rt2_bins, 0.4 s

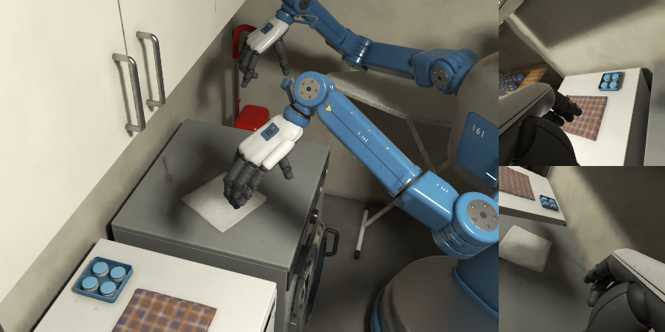R 526 -647 1118, 0 0 -100, 100 0 0, 116, tips 21 -16 175, 25 148 177, 6 97 164, -17 103 169, -38 123 154. L 824 -128 1165, 0 0 -100, -100 0 0, 136, tips 21 16 175, 30 -149 177, 6 -149 178, -18 -150 173, -40 -147 146. Camera 1300 740 2044, -35 -68 -64, -89 46 0

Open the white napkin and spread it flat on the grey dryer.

0 128 128 128 128 128 128 73 128 128 128 127 128 128 129 117 103 129 112 86 131 97 80 128 128 128 128 128 128 0 128 128 128 128 128 128 128 128 128 128 128 128 128 128 128
